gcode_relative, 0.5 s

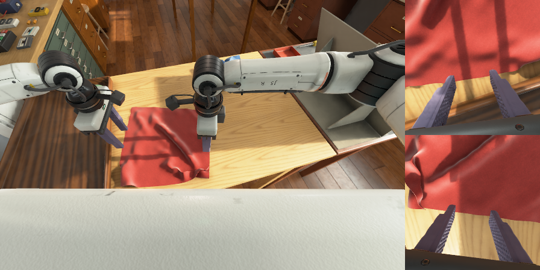R 387 -14 41, -1 -1 -100, 100 -4 -1, 58. L 398 280 45, 0 0 -100, -100 -5 0, 59. Base. Head 0 60. Camera 137 0 505, 50 0 -87, 0 -100 0

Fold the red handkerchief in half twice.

T1 G91 G1 X0.1 Y0.0 Z-25.1 A0.0 B-0.2 C0.2 S54.6
T2 G91 G1 X-0.5 Y-0.8 Z-28.8 A0.1 B0.0 C1.2 S54.6
